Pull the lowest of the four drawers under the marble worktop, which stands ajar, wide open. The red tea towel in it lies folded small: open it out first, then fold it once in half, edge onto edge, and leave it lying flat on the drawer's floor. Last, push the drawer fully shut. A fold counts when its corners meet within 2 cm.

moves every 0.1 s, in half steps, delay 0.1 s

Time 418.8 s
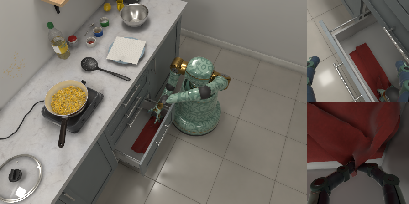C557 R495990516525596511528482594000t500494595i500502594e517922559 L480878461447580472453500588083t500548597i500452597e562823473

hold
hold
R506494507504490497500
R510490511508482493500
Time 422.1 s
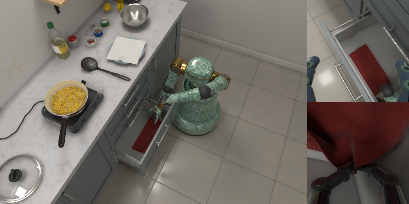C557 R502996524539585537470474592000t500494595i500502594e511920550 L480878461447580472453500588083t500548597i500452597e562822473

R505516513513498500500
R503512508508500502500
R503508504t500511494i500486491
R500504500t500500499i500500499
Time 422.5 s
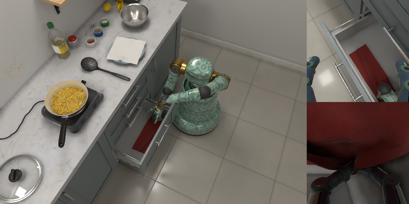C557 R502999526539582543470468590000t500494595i500502594e510919545 L480878461447580472453500588083t500548597i500452597e562822473

R500498500t500493501i500510502
R499494497t500491502i500512503
R499490497499500502500t500490502i500514503
R498482495496500503500t500493501i500509501
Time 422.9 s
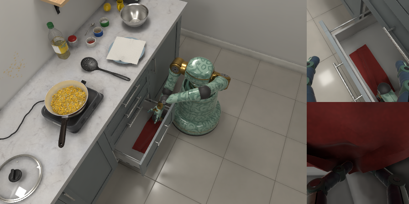C557 R502999525538582542470468590016t500486597i500512597e510919545 L480878461447580472453500588083t500548597i500452597e562822473

R497472496496500505500t500496500
R494462493494500508500t500497500i500504500
R488452488486498511500
R480444482478494514500t500497500i500503500
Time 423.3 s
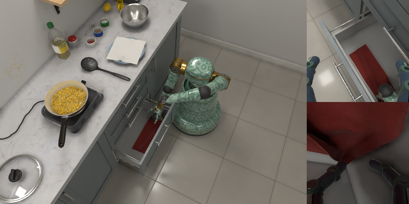C557 R500991523533587537471472592026t500481597i500518597e512921554 L480878461447580472453500588083t500548597i500452597e562822473

R471446477474492517500
R464452474474490519500t500497500i500503500
R458460472473488520500
R455468470473486520500
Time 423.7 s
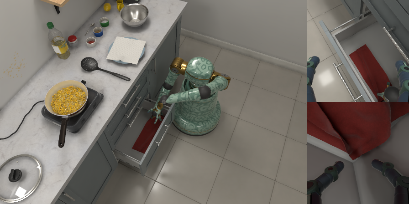C557 R492981517519596521467486593032t500478597i500521597e511920562 L480878461447580472453500588083t500548597i500452597e562823473

R454474467474484519500e477492511
R457482469472484518500
R461490471472482518500
R465496475474482519500
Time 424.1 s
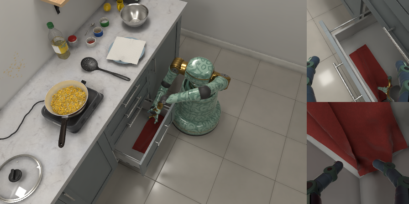C557 R482978510504600502456500590033t500478597i500522597e508919564 L480878461447580472453500588083t500548597i500452597e562823473

R473500478475482519500
R479502484478484518500
R488500492488490512500
R496498498496496505500
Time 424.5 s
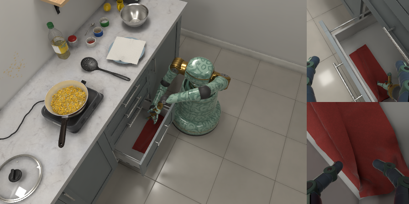C557 R477978506493599487446507584033t500478597i500522597e507918567 L480878461447580472453500588083t500548597i500452597e562823473

hold
hold
R507504508504506497500t500506500i500495500
R515512516507512494500
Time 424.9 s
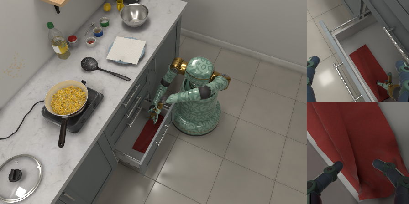C557 R478979507493599487447507585032t500479597i500521597e507918567 L480878461447580472453500588083t500548597i500452597e562823473

R520524523508516493500t500506500i500495500
R523534526510518493500t500506500i500494500
R526542525510518493500t500506500i500494500
R525546523509518495500t500506500i500494500
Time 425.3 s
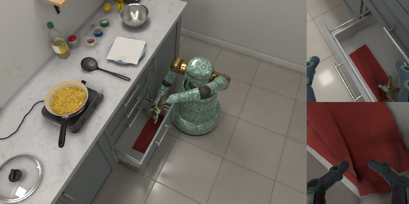C557 R482986512497600495459504591017t500487597i500515597e511920566 L480878461447580472453500588083t500548597i500452597e562823473

R522546519509518495500t500506500i500494500
R517542515506514496500t500506500i500494500
R514536509504512497500t500506500i500494500
R511528505503510499500t500506500i500494500
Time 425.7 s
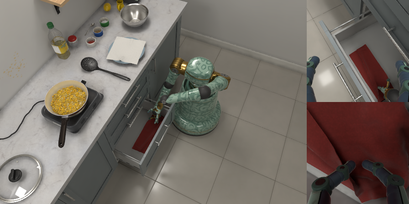C557 R486996515500600500469500595003t500494597i500508597e514921562 L480878461447580472453500588083t500548597i500452597e562823473

R509520500i500494500
R508514497t500503498i500496498
R512508493497500496500t500510495i500486493
R516502485494500493500i500485492
